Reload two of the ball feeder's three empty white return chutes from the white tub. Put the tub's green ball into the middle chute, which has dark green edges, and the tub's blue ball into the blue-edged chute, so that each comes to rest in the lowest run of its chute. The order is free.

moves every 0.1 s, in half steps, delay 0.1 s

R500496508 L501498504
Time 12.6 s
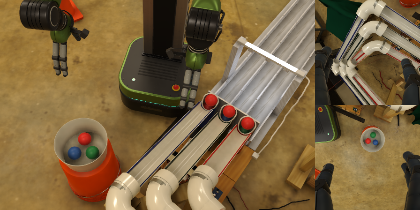C558 R433692416500600500480500402126t500425646i512574647m488574647e440605479 L527692381490588453518548586126t500575645i512426647m488426647e547631478

R500496506498498501500 L498488494
R496496501494494502500 L495474483498500501500
R491498498491488505500 L492452463496500501500
R486502493488484508500 L489434451494500502500
R483504490486478508500 L486416440492500502500
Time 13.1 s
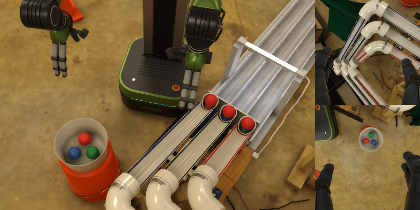C558 R432692415499600497484497401126t500425646i512574647m488574647e441607480 L526687377490587452517549586126t500575645i512426647m488426647e546629475

R480504489484476511500 L484400434492500502500
R480502489482472511500 L483386430490500501500
R481500491483472513500 L485380429490500501500
R481496493483472513500 L486376431490500501500
R482494495483472515500 L485376436490500503500
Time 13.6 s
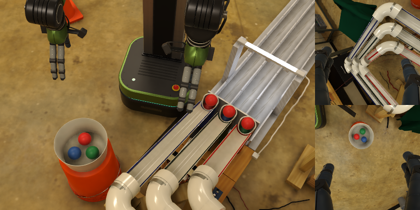C558 R428693411493599485503485401126t500425646i512574647m488574647e442616486 L523666363489584447517554582126t500575645i512426647m488426647e544616464

R482490496483472515500 L486374442490500503500
R483488498484472517500t500501500i500499500m500499500 L488372447490500503500
R482484501486472516500t500509500i500491500m500491500 L491368453490500503500
R480482503488472518500t500512500i500488500m500488500 L490368457490500503500
R479478508488472518500t500511500i500489500m500489500 L491368461490500503500
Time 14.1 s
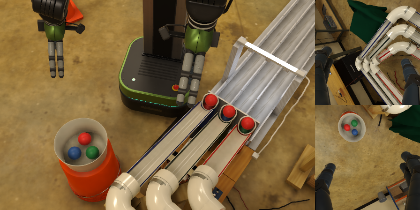C558 R424691409487595473524476406120t500431646i512568647m488568647e444626494 L520641350488580442516560579126t500575645i512426647m488426647e542597454

R480476510489472520500t500510499i500490499m500490499 L491368465492500500500
R481472513489472520500t500511500i500489500m500489500 L490366472492500500500
R481470515491472521500t500511500i500490500m500490500 L492362477490500501500
R481466520492474523500t500509501 L494360485490500503500
R480462524494474524500t500502500i500498500m500498500 L499358490490500503500
